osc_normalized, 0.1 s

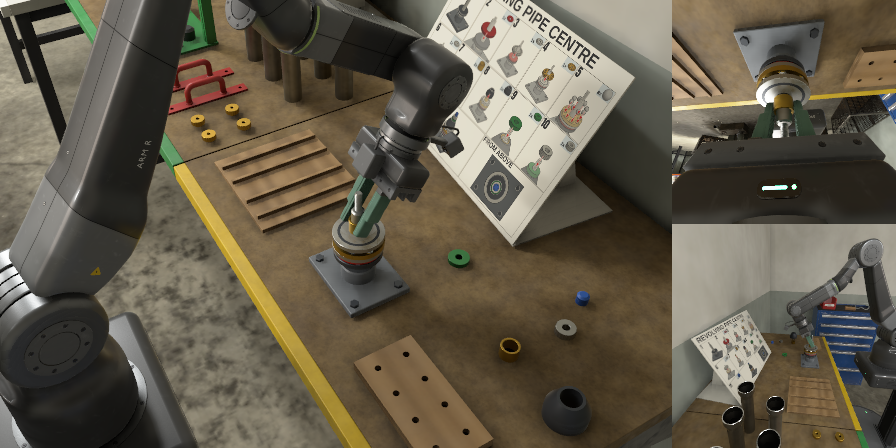R 479 29 116, -50 1 -87, 0 -100 -1, 26. Base. Camera 114 -599 809, 34 64 -69, 87 -48 -2

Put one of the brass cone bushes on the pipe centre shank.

[0.000, 0.000, 0.000, 0.000, 0.000, 0.000, 0.73, 0.000, 0.000, 0.000]
